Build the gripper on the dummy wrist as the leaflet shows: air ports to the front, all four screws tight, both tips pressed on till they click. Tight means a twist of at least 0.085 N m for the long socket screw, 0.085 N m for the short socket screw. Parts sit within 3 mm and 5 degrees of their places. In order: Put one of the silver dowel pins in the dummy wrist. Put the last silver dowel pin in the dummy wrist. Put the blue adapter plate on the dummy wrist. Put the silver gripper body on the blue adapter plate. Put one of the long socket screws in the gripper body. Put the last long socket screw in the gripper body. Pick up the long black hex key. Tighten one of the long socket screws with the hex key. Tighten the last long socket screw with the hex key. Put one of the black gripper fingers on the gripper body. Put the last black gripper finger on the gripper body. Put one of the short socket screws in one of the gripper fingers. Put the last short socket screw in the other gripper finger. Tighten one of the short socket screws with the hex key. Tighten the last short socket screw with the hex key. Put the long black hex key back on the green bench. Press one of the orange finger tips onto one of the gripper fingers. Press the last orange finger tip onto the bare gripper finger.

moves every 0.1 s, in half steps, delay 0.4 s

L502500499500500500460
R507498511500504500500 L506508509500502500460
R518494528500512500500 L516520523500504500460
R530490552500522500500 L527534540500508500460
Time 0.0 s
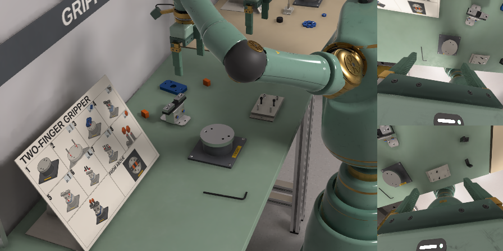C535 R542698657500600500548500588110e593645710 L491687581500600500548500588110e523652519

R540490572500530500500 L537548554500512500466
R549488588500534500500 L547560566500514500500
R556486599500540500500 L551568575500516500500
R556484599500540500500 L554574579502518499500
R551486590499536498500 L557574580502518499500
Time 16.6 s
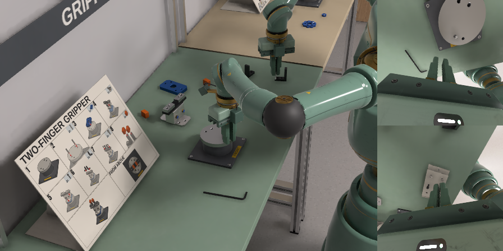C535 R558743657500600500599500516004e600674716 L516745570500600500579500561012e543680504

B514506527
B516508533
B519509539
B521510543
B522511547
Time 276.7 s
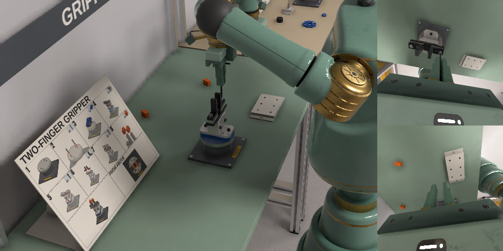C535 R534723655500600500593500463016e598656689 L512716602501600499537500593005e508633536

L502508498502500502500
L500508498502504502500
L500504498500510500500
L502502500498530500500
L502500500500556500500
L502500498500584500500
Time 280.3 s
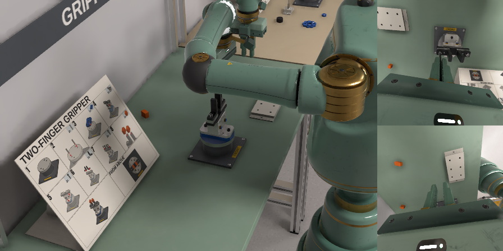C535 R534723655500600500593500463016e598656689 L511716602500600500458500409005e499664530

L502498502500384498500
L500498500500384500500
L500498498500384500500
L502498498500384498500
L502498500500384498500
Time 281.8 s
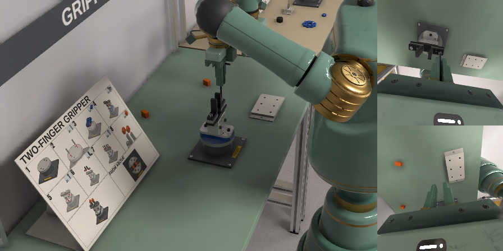C535 R534723655500600500593500463016e598656689 L512716602500600500539500592005e509632536

hold
L502504500
L502508500
L500508500500504500500
L500506500500510500500
L502502498500532500500
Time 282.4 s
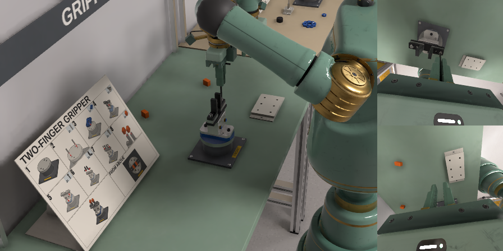C535 R534723655500600500593500463016e598656689 L512716602500600500537500593005e509632536

L502500498502556500500
L502500498500584500500
L502500500500606498500e480538489
L500500500500614498500
L502500500500616500500
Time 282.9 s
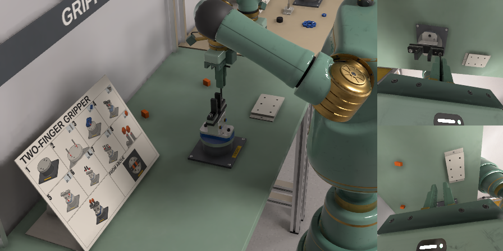C535 R534723655500600500593500463016e598656689 L512718602500600500553500585005e508634535

L502500500500618500500
L502500500500618500500
L500500498502616500500
L500500498502616500500
L500500500500616500500
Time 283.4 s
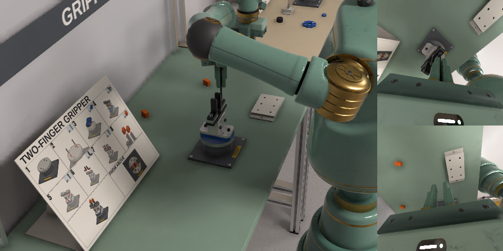C535 R534723655500600500593500463016e598656689 L512718602500600500600500499005e502644532

L502502500500616500500
L502502500500618500500
L502502500500618500500
L502502500500616500500
L502500498502618500500
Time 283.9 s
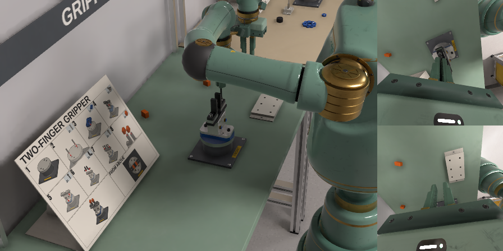C535 R534723655500600500593500463016e598656689 L512718602501600500544500410005e499656530

L502500498502618500500
L502500500500616500500
L502502500500616500500
L500500500500608500500
L500496498500564500500
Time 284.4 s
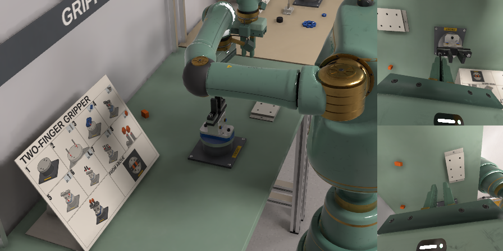C535 R534723655500600500593500463016e598656689 L512718602501600501438501422005e499667530

L500490498500512500500
L500490498500472500500
L502494500500444500500
L502496500500416500500
L502498500500394500500
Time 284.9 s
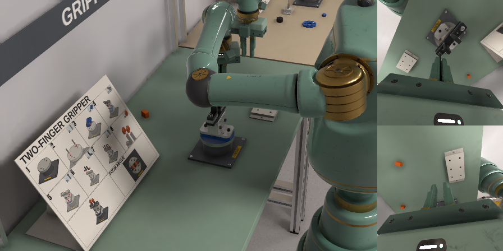C535 R534723655500600500593500463016e598656689 L511717602501600500400501493005e500676531

L500498500500384500500
L500498498500384500500
L502498498500384500500
L502498500500384498500
L502498500500384498500
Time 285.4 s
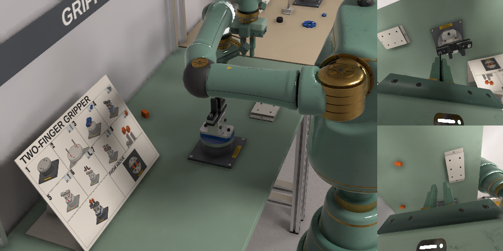C535 R534723655500600500593500463016e598656689 L512717602500600500430501428005e499668530

L502498500500382500500
L502498500500384500500
L502498500500384498500
L500498498500384498500
L500498498500384500500
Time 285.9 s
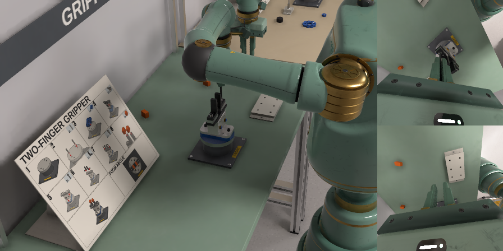C535 R534723655500600500593500463016e598656689 L511717602501600500533500406005e499657530

L502498500500384500500
L502498500500384498500
L500498500500382498500
L502498500500384500500
L502498498498384500500
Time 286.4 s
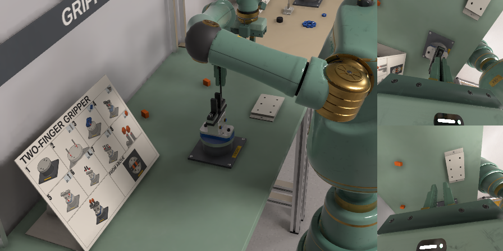C535 R534723655500600500593500463016e598656689 L511717602500600500599500488005e502645531

L502498498500392500500e517470507
L500498500500434500500
L500498500500478500500
L502498500500496500500
hold
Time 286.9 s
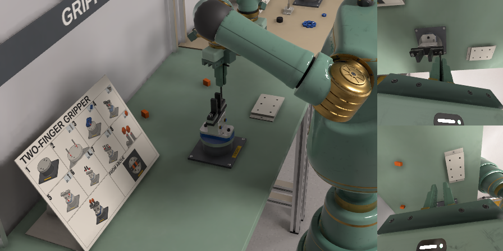C535 R534723655500600500593500463016e598656689 L512717602500600500555500584005e507634535

hold
hold
L500506500
L500510500
L502508500500502498500
L502504500500508500500
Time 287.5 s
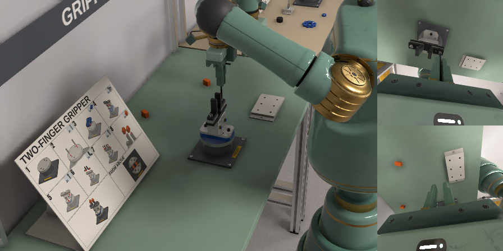C535 R534723655500600500593500463016e598656689 L512716602500600500537500593005e509632535

L502502500500530500500
L502500500500556500500
L502500498502584498500
L502500498502606498500
L502500500500616498500
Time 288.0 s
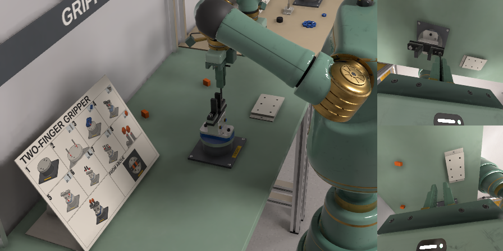C535 R534723655500600500593500463016e598656689 L512718602500600500540500592005e508633536

L502500500500618500500
L502500500500616500500
L502502500502616500500
L502502500502616498500
L502502500500618498500
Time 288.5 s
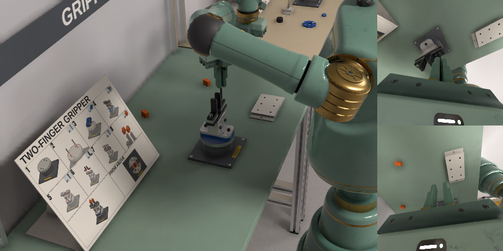C535 R534723655500600500593500463016e598656689 L512718602501600500595500532005e503643533

L502502500500618500500
L502500500502616500500
L502500500502616500500
L502500500500618500500
L502502500500618500500
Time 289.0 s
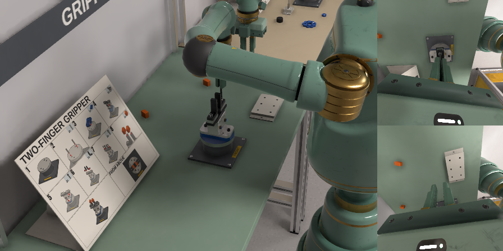C535 R534723655500600500593500463016e598656689 L512718602501600500571499429005e500655531

L502502500500616500500
L502502500502616500500
L502500500500618498500
L500500500500618498500
L502500500500608500500
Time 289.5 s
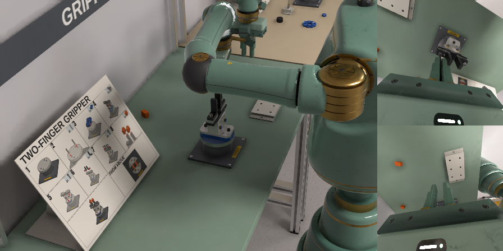C535 R534723655500600500593500463016e598656689 L512718602500600500467500406005e499666531

L502496498502562500500
L502490498502510500500
L500490500500472500500
L500492500498444500500
L502496500500416500500
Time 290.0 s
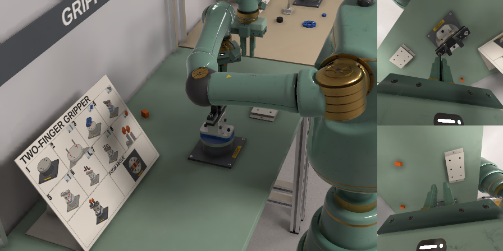C535 R534723655500600500593500463016e598656689 L512718602500600500401500485005e500676532

L502498498500394500500e495470495
L500498498500384500500
L500498500500384500500
L502498500500384498500
L502498500500384498500
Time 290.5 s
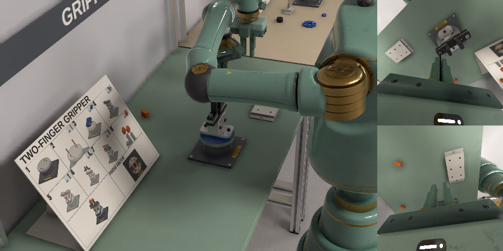C535 R534723655500600500593500463016e598656689 L512717602500600500411500454005e499671531

L500498498500384500500
L500498498500382500500
L502498500500384500500
L502498500500384498500
L502498500498384498500
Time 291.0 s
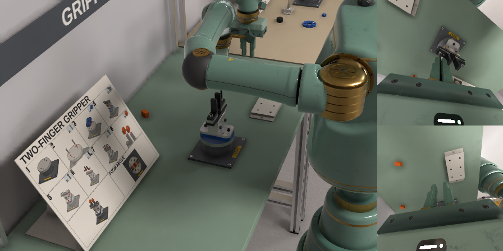C535 R534723655500600500593500463016e598656689 L512717602501600500501500400005e499661530

L500498500498384500500
L500498500500384500500
L502498500500382500500
L502498498500382500500
L502498498500384500500
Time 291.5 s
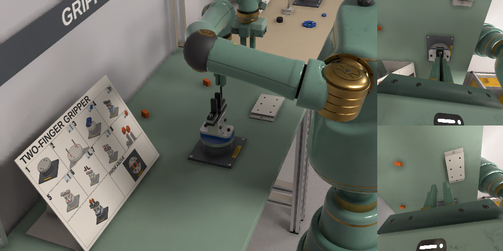C535 R534723655500600500593500463016e598656689 L512717602501600500590499457005e501649531

L502498500500386498500e525456516
L500498500500394500500
L500498500500434500500
L502498498500476500500
hold
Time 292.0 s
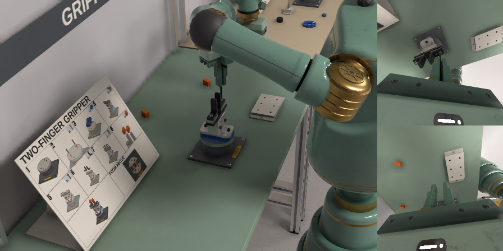C535 R534723655500600500593500463016e598656689 L512717602500600500578500562005e505638534

L500498500500500500500
hold
hold
L500506500
L500510500500502500500
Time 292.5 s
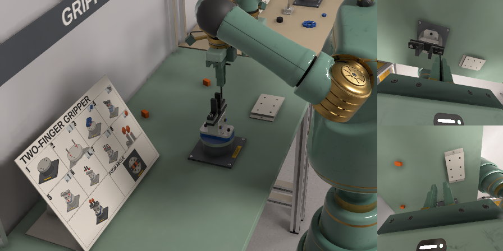C535 R534723655500600500593500463016e598657689 L512717602501600500537500593005e509632536

L500508500500504500500
L502504500500510500500
L502504500502530500500
L502500500502552500500
L500500500500570500500
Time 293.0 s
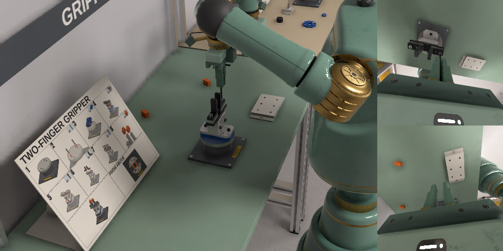C535 R534723655500600500593500463016e598657689 L512718602501600500537500593005e509633536

L500500500500576500500
L500500500502558500500
L500500500502538500500
L500500500500530500500
L500500500500528500500
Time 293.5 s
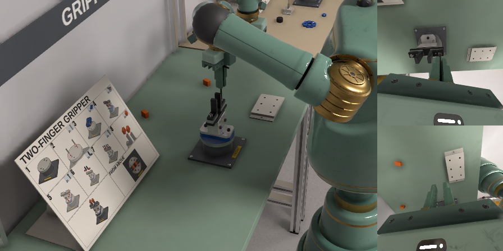C535 R534723655500600500593500463016e598657689 L512718602500600500569500573005e506637535

L500500500500526500500
L500500500502532500500
L500500500502552500500
L502500500500570502500
L500500500500568502500
